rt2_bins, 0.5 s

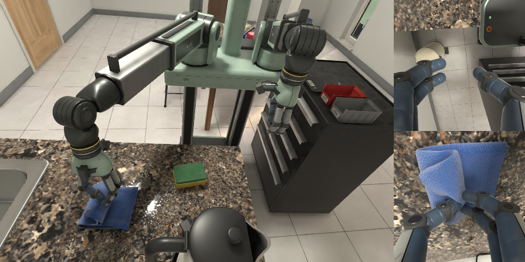R 677 -414 967, 22 7 -97, 6 99 9, 0, tips 0 -7 145, 12 12 145, -12 8 148. L 490 52 1084, 0 0 -100, -99 11 0, 37, tips 0 28 145, 12 -26 146, -12 -27 147. Camera 974 -220 1503, -72 7 -69, 2 100 8

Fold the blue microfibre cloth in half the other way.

0 129 132 125 128 128 128 255 128 127 129 128 129 129 128 129 129 128 128 128 128 128 128 180 128 128 128 128 128 128 128 128 128
